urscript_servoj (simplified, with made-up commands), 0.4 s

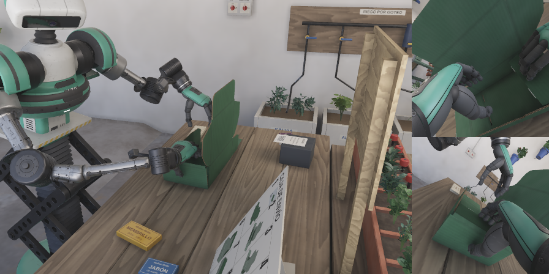R joints 49 18 -41 73 102 -66 -73, 522 52 851, -2 54 -84, -3 84 54, 65, tips 15 7 124, 21 88 125, 4 86 125, -12 82 122, -27 83 110. L joints 38 42 -26 124 29 -93 42, 510 197 934, 6 1 -100, -100 -4 -6, 62, tips 15 -8 124, 21 -85 125, 4 -85 125, -13 -86 122, -28 -88 109. Torso joints 230. Base. Camera 1005 -863 1406, -37 83 -41, 91 41 0
right: servoj([0.8483, 0.3118, -0.7130, 1.2718, 1.7764, -1.1546, -1.2697])
right: rq_move(81)
right: set_thumb([0.015, 0.007, 0.124])
right: set_index([0.021, 0.088, 0.125])
right: set_middle([0.004, 0.086, 0.125])
right: set_ring([-0.012, 0.082, 0.122])
right: set_little([-0.027, 0.083, 0.110])
left: servoj([0.6566, 0.7296, -0.4490, 2.1670, 0.5109, -1.6255, 0.7265])
left: rq_move(90)
left: set_thumb([0.015, -0.008, 0.124])
left: set_index([0.021, -0.085, 0.125])
left: set_middle([0.004, -0.085, 0.125])
left: set_ring([-0.013, -0.086, 0.122])
left: set_little([-0.028, -0.088, 0.109])
set_torso([0.230])
set_base([0.000, 0.000, 0.0000])

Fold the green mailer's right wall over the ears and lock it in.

right: rq_move(84)
right: set_middle([0.004, 0.087, 0.125])
right: set_ring([-0.012, 0.081, 0.121])
left: servoj([0.5206, 0.7300, -0.4924, 2.0635, 0.4319, -1.4471, 0.7270])
left: rq_move(91)
set_base([0.000, 0.000, -0.0001])
